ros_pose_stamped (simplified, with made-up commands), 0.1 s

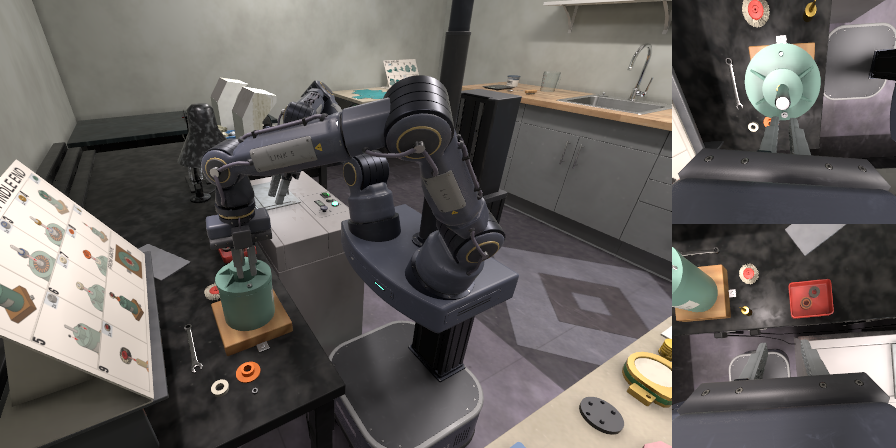R 335 -241 953, 38 0 -93, 0 -100 0, 48. L 502 44 945, 0 0 -100, -99 14 0, 14. Base. Camera 609 622 1366, -41 -77 -49, -88 48 0
right_pose: {position: {x: 0.3351, y: -0.2411, z: 0.9530}, orientation: {x: -0.982, y: 0.002, z: -0.191, w: 0.001}}
right_gripper: {position: 0.0475}
left_pose: {position: {x: 0.5015, y: 0.0441, z: 0.9449}, orientation: {x: 0.654, y: -0.757, z: -0.002, w: 0.000}}
left_gripper: {position: 0.0142}
base: {forward: 0.0000, left: 0.0000, turn_left: 0.000}

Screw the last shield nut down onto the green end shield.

right_pose: {position: {x: 0.3352, y: -0.2410, z: 0.9530}, orientation: {x: -0.982, y: 0.002, z: -0.191, w: 0.001}}
left_pose: {position: {x: 0.5017, y: 0.0436, z: 0.9446}, orientation: {x: 0.820, y: -0.572, z: -0.002, w: 0.001}}
base: {forward: 0.0001, left: 0.0000, turn_left: 0.000}
